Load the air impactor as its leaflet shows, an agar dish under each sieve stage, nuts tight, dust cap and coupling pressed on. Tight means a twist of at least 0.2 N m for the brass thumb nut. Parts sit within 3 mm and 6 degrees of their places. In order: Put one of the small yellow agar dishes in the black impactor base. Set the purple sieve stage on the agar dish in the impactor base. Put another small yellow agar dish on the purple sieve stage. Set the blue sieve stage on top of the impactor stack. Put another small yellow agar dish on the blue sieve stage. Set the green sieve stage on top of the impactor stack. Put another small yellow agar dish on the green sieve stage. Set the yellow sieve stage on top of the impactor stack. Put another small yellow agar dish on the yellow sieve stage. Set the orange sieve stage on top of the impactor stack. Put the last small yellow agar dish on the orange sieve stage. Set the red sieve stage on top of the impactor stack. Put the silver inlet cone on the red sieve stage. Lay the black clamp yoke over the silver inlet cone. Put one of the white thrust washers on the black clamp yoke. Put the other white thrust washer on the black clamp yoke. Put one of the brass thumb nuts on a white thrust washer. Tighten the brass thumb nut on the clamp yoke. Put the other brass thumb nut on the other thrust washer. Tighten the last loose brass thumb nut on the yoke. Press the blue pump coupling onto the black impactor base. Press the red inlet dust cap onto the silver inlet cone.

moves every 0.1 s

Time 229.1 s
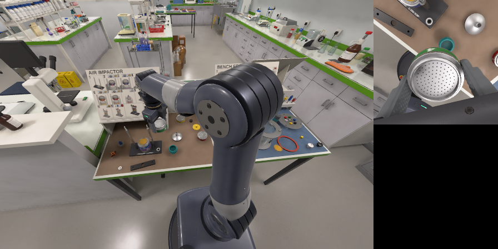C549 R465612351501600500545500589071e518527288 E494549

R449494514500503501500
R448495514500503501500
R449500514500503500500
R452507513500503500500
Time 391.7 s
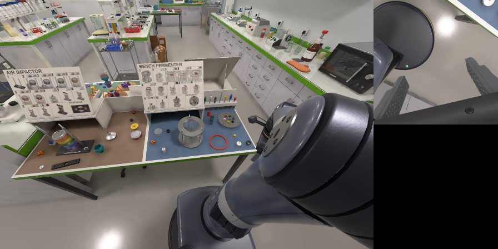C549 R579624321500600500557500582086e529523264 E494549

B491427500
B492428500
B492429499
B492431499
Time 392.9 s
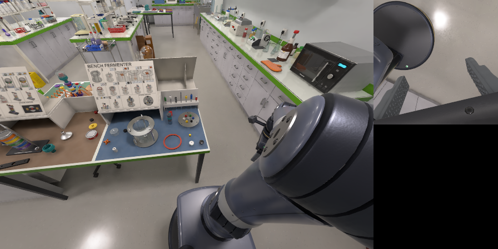C549 R578624321500600500557500582086e530523264 E494549

B496466500
B496470500
B497475500
B498482500
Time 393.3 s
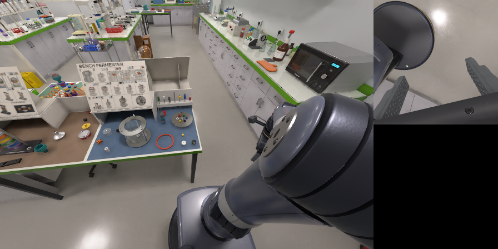C549 R578624321500600500557500582086e531523264 E494549

B499487500
B499492499
B499496500
B500497504
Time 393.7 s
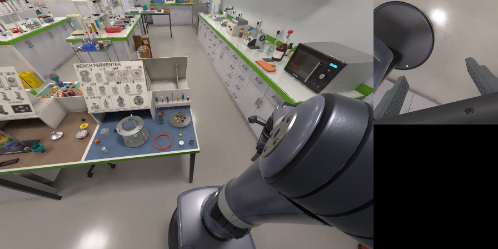C549 R578624321500600500557500582086e533523264 E494549

B500493511
B500487518
B500481525
B500476531
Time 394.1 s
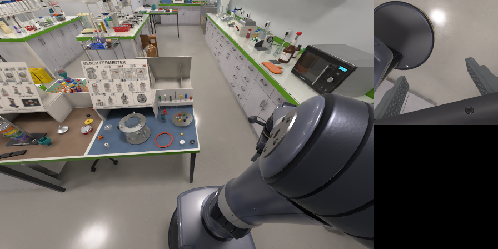C549 R579624321500600500557500582086e532523264 E494549

B500471538
B501468543
B501463550
B501459555
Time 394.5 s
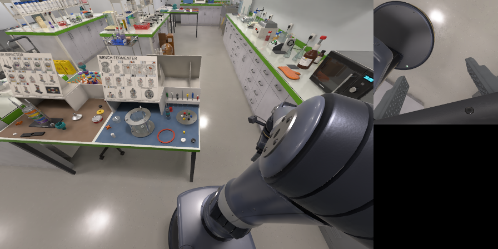C549 R579624321500600500557500582086e531523264 E494549

B501455560
B502451565
B502448569
B502446572
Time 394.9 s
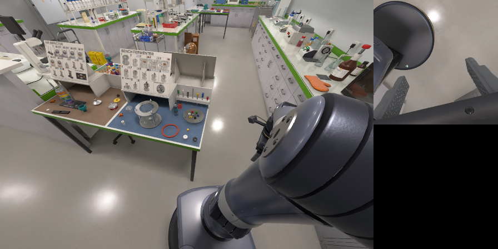C549 R579624321500600500557500582086e530523264 E494549

B503443576
B503441579
B503439582
B503438583
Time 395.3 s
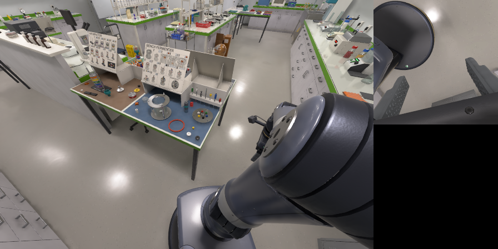C549 R579624321500600500557500582086e530523264 E494549

B504437585
B504437584
B503436585
B503437584
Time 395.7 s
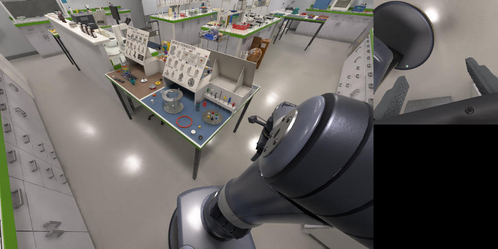C549 R578624321500600500557500582086e530523264 E494549

B503439582
B503440581
B503442578
B503443576
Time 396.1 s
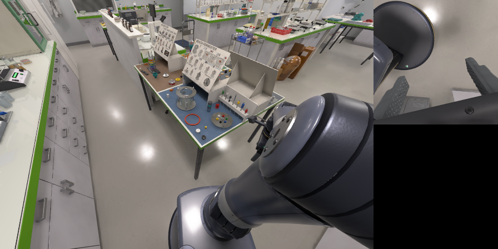C549 R578624321500600500557500582086e530523264 E494549

B503446572
B502448570
B502451566
B501455560
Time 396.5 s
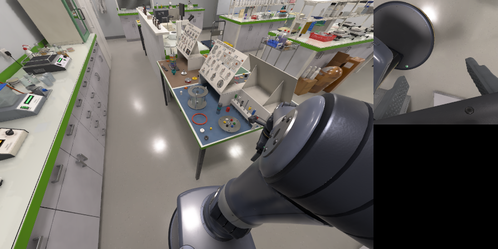C549 R578624321500600500557500582086e530523264 E494549

B501459554
B501463549
B501468543
B500472537
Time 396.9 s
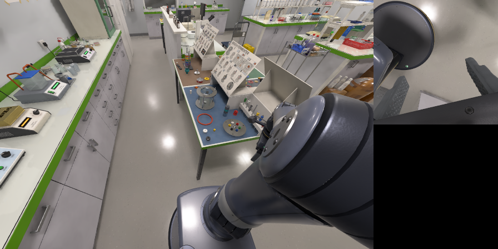C549 R578624321500600500557500582086e531523264 E494549

B500477531
B500483524
B500487518
B500492510
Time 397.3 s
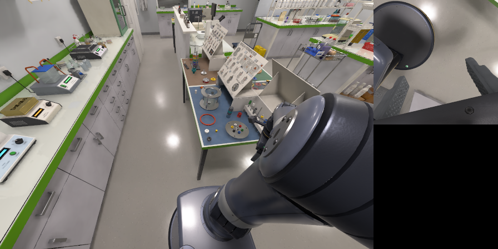C549 R578624321500600500557500582086e533523264 E494549

hold
B500497501
B500493500
B500488500
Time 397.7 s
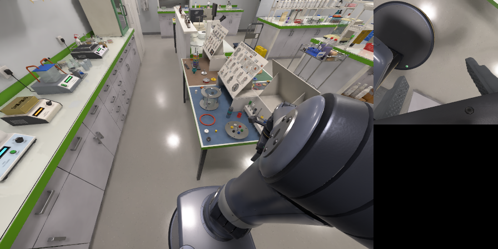C549 R579624321500600500557500582086e532523264 E494549

B500484500
B500479500
B500475499
B500470499
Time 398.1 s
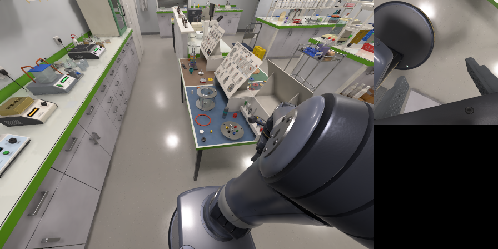C549 R579624321500600500557500582086e531523264 E494549

B500466500
B500462500
B500458500
B500454500
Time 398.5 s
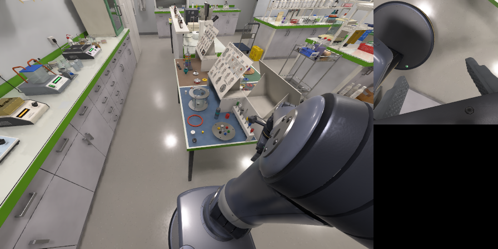C549 R579624321500600500557500582086e531523264 E494549

B500450500
B500447499
B500443499
B500440500
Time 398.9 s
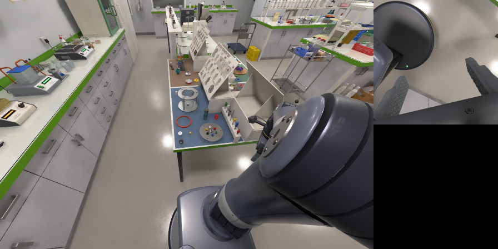C549 R579624321500600500557500582086e533523264 E494549

B500438500
B500435500
B500433500
B500431499
